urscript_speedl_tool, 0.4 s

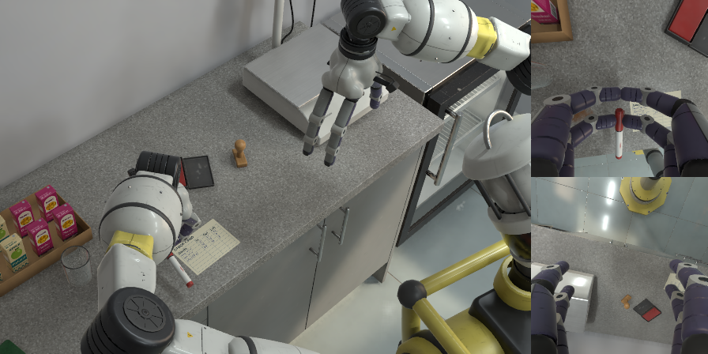R 260 1368 1359, 0 100 0, -54 0 -84, 202, tips 29 -117 235, 29 116 235, -29 116 235, -29 -116 235. L -184 1582 1143, -7 98 19, 80 -6 60, 0, tips 29 12 209, 29 -8 209, -29 -18 209, -29 18 209. Camera 2553, 4 76 65, 100 -5 0

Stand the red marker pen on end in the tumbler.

speedl(in_tool([0.001, 0.000, 0.000, 0.00, 0.00, 0.00]), a=5) # right
rq_move(0) # right
set_thumb([0.000, 0.000, 0.000]) # right
set_index([0.000, 0.000, 0.000]) # right
set_middle([0.000, 0.000, 0.000]) # right
set_ring([0.000, 0.000, 0.000]) # right
speedl(in_tool([0.067, -0.074, -0.123, -0.27, 0.61, 0.26]), a=5) # left
rq_move(255) # left
set_thumb([0.000, -0.003, -0.002]) # left
set_index([0.000, 0.000, 0.000]) # left
set_middle([0.000, 0.000, 0.000]) # left
set_ring([0.000, 0.000, 0.000]) # left
